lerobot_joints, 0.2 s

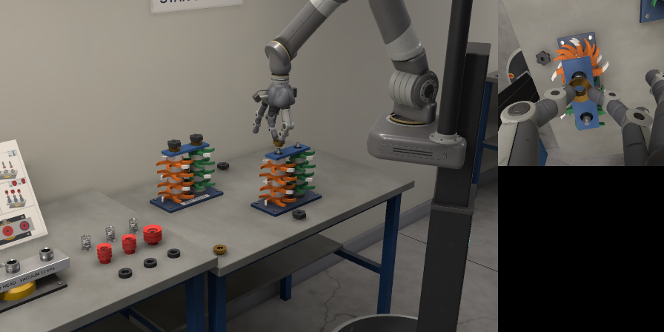R joints -54 23 -54 126 14 50 6, 478 44 261, 1 0 -100, 79 -61 1, 16, tips 0 -20 176, 30 94 176, 0 19 179, -30 95 177. Torso joints 865. Base. Camera -155 1955 903, 34 -87 -35, -93 -36 1
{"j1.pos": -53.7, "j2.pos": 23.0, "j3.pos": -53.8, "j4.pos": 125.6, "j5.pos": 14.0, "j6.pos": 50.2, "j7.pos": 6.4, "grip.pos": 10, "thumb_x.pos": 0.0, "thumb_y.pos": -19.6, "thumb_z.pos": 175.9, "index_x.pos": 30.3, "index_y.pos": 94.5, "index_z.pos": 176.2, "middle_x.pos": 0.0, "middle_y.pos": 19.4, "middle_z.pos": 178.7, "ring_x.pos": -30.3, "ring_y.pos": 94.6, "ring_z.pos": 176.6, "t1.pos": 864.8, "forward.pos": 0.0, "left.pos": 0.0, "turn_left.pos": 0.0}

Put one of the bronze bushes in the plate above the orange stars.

{"j1.pos": -53.1, "j2.pos": 23.2, "j3.pos": -53.5, "j4.pos": 125.2, "j5.pos": 13.9, "j6.pos": 51.1, "j7.pos": 5.8, "grip.pos": 1, "thumb_x.pos": 0.0, "thumb_y.pos": 0.5, "thumb_z.pos": 167.2, "index_x.pos": 30.3, "index_y.pos": 94.4, "index_z.pos": 176.2, "middle_x.pos": 0.0, "middle_y.pos": -11.2, "middle_z.pos": 163.4, "ring_x.pos": -30.3, "ring_y.pos": 94.6, "ring_z.pos": 176.6, "t1.pos": 864.9, "forward.pos": -0.2, "left.pos": 0.0, "turn_left.pos": 0.0}
